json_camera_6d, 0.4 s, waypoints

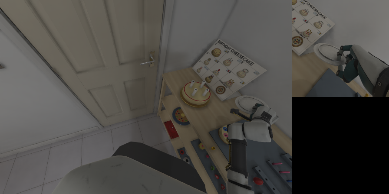R 593 94 590, 45 22 87, 66 -74 -15, 3, tips 15 33 106, 29 58 109, 6 45 63, -10 43 56, -22 42 51. Base. Camera 695, -1 -59 -80
{"arm": {"position": [0.593, 0.094, 0.590], "rotation": [-0.608, -0.634, 0.477, 0.656, -0.740, -0.148], "gripper": 0.003, "thumb": [0.015, 0.033, 0.106], "index": [0.029, 0.058, 0.109], "middle": [0.006, 0.045, 0.063], "ring": [-0.010, 0.043, 0.056], "little": [-0.022, 0.042, 0.051]}, "base": [0.000, 0.000, 0.000]}

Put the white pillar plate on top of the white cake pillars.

{"arm": {"position": [0.588, 0.093, 0.587], "rotation": [-0.607, -0.634, 0.478, 0.654, -0.741, -0.152], "gripper": 0.000, "thumb": [0.021, 0.041, 0.103], "index": [0.021, 0.046, 0.098], "middle": [0.006, 0.045, 0.063], "ring": [-0.010, 0.044, 0.056], "little": [-0.022, 0.042, 0.051]}, "base": [-0.040, 0.051, 0.201]}
